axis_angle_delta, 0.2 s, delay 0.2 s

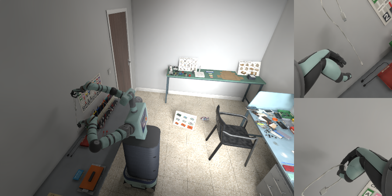R 619 95 1381, 39 37 -84, 92 -7 39, 0, tips 15 32 90, 16 43 92, 6 38 54. L 502 237 1145, 34 -1 -94, -94 1 -34, 28, tips 12 -18 104, 17 -59 105, 4 -60 105. Base. Camera -321 1098 2147, 17 -81 -55, -98 -20 -1

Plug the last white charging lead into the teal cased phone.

right position: -0.1 0.0 0.0; thumb: 0.1 0.4 -0.2; index: 0.1 -0.4 -0.2; middle: 0.0 0.0 0.0
left position: 0.0 0.0 0.0; gripper: 2.9; thumb: 0.0 0.0 0.0; index: 0.0 0.0 0.0; middle: -0.1 -0.1 0.0
base: -0.6 -13.1 0.1
